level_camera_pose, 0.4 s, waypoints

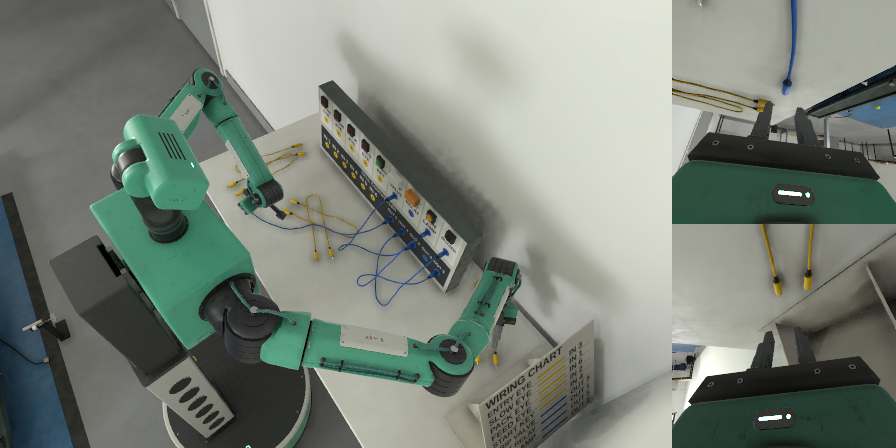R 420 1220 449, -9 77 -63, 99 0 -13, 30. L -306 1271 968, -50 76 42, -65 0 -76, 33. Base. Camera 2127, 0 82 57, 100 0 0
R605805362491577437599500487030 L424818492450576542435500424033 B500500500

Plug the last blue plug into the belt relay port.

L424826492450576541437500423029
